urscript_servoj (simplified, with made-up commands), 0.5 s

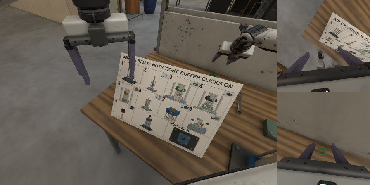R joints 101 61 -117 61 -102 46 43, 638 -626 114, 52 -34 -79, -55 -84 0, 68. L joints 105 13 -80 84 104 -104 75, 440 16 261, 0 0 -100, 0 -100 0, 128. Torso joints 371. Base. Camera 147 -16 498, 66 -14 -74, -20 -98 0
right: servoj([1.7679, 1.0721, -2.0488, 1.0727, -1.7868, 0.8080, 0.7565])
right: rq_move(120)
left: servoj([1.8397, 0.2201, -1.3975, 1.4684, 1.8160, -1.8223, 1.3025])
left: rq_move(0)
set_torso([0.371])
set_base([0.000, 0.000, 0.0000])

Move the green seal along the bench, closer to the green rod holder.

right: servoj([1.6802, 1.0586, -2.0543, 1.0573, -1.8102, 0.7271, 0.8061])
set_base([0.000, 0.000, -0.0001])
